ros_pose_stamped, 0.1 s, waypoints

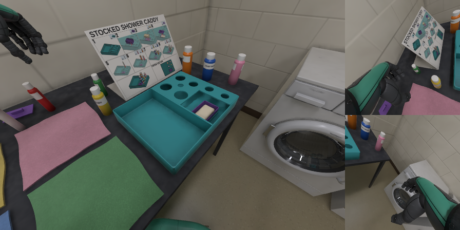R 406 -461 193, 0 0 -100, 99 -17 0, 82, tips 15 -2 124, 21 95 125, 3 95 125, -13 95 121, -27 96 106. L 506 430 260, 1 -8 -100, -99 -16 0, 45, tips 15 -17 124, 21 -77 126, 4 -77 126, -13 -78 122, -27 -79 109. Base. Head 6 34. Camera 183 9 390, 67 8 -73, 10 -100 -2
right_pose: {position: {x: 0.4064, y: -0.4608, z: 0.1928}, orientation: {x: 0.766, y: 0.643, z: 0.001, w: 0.001}}
right_gripper: {position: 0.0815}
right_thumb: {thumb_x: 0.0154, thumb_y: -0.0019, thumb_z: 0.1242}
right_index: {index_x: 0.0210, index_y: 0.0947, index_z: 0.1253}
right_middle: {middle_x: 0.0035, middle_y: 0.0946, middle_z: 0.1253}
right_ring: {ring_x: -0.0126, ring_y: 0.0953, ring_z: 0.1213}
right_little: {little_x: -0.0273, little_y: 0.0962, little_z: 0.1062}
left_pose: {position: {x: 0.5061, y: 0.4299, z: 0.2596}, orientation: {x: 0.761, y: -0.647, z: 0.030, w: 0.027}}
left_gripper: {position: 0.0450}
left_thumb: {thumb_x: 0.0149, thumb_y: -0.0167, thumb_z: 0.1244}
left_index: {index_x: 0.0215, index_y: -0.0768, index_z: 0.1256}
left_middle: {middle_x: 0.0039, middle_y: -0.0766, middle_z: 0.1256}
left_ring: {ring_x: -0.0127, ring_y: -0.0776, ring_z: 0.1219}
left_little: {little_x: -0.0272, little_y: -0.0792, little_z: 0.1090}
base: {forward: 0.0000, left: 0.0000, turn_left: 0.000}
head: {pan: 0.098, tilt: 0.601}

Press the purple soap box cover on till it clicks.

right_pose: {position: {x: 0.4062, y: -0.4608, z: 0.1933}, orientation: {x: 0.766, y: 0.643, z: 0.001, w: 0.001}}
right_gripper: {position: 0.0816}
right_thumb: {thumb_x: 0.0153, thumb_y: -0.0016, thumb_z: 0.1242}
right_index: {index_x: 0.0210, index_y: 0.0955, index_z: 0.1252}
right_middle: {middle_x: 0.0035, middle_y: 0.0939, middle_z: 0.1253}
right_ring: {ring_x: -0.0126, ring_y: 0.0955, ring_z: 0.1212}
right_little: {little_x: -0.0272, little_y: 0.0964, little_z: 0.1061}
left_pose: {position: {x: 0.4882, y: 0.5000, z: 0.2626}, orientation: {x: 0.792, y: -0.609, z: 0.035, w: 0.032}}
left_gripper: {position: 0.0447}
left_thumb: {thumb_x: 0.0148, thumb_y: -0.0170, thumb_z: 0.1244}
left_index: {index_x: 0.0205, index_y: -0.0770, index_z: 0.1257}
left_middle: {middle_x: 0.0038, middle_y: -0.0765, middle_z: 0.1257}
left_ring: {ring_x: -0.0127, ring_y: -0.0769, ring_z: 0.1218}
left_little: {little_x: -0.0272, little_y: -0.0798, little_z: 0.1091}
base: {forward: 0.0000, left: -0.0002, turn_left: -0.001}
head: {pan: 0.102, tilt: 0.601}
